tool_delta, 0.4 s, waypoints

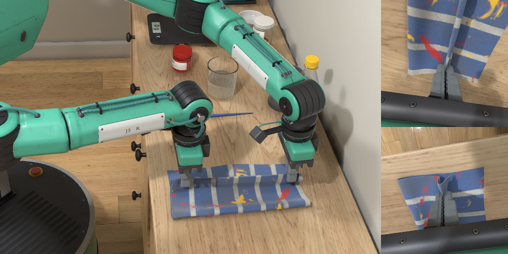R 36 947 934, 0 100 -1, -14 1 99, 2. L 270 946 960, 5 100 0, -14 1 99, 2. Camera 1788, 3 65 76, 100 -5 0

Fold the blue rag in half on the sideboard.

R499502502499500500499 L499503502499500500498
